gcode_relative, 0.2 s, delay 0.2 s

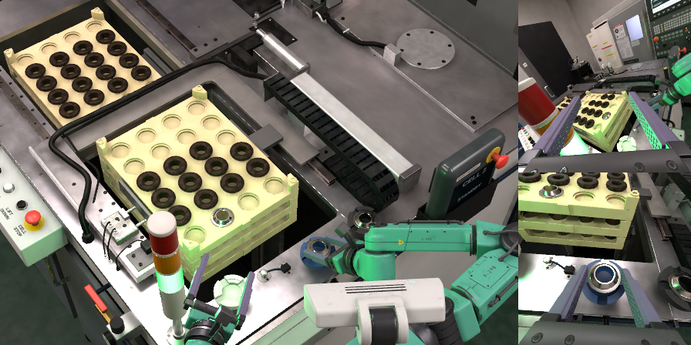R 446 -254 65, 78 0 -62, -1 -100 -1, 55. L 372 60 372, 63 -77 -12, -76 -58 -31, 80. Camera -296 513 1686, 49 -38 -79, -62 -79 0

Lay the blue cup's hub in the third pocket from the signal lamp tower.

T1 G91 G1 X0.0 Y0.0 Z0.0 A0.0 B0.0 C0.0 S43.3
